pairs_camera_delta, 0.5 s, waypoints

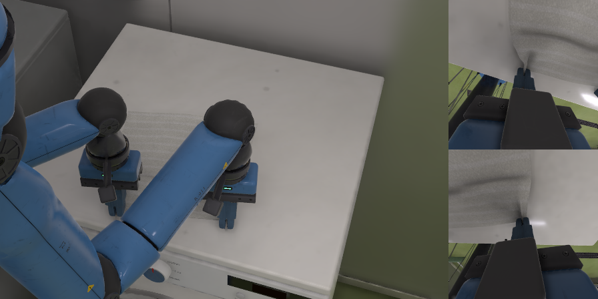R 5 120 1191, -1 70 71, 100 7 -5, 3. L -189 100 1208, -1 70 71, 100 7 -6, 3. Camera 1820, 1 -68 -73

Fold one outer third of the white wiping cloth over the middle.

R: position x=+0 y=+1 z=+1 rotation rx=-0.1 ry=+0.1 rz=-0.1 grip=+8 | L: position x=-1 y=+3 z=+2 rotation rx=-0.1 ry=-0.2 rz=+0.2 grip=+8
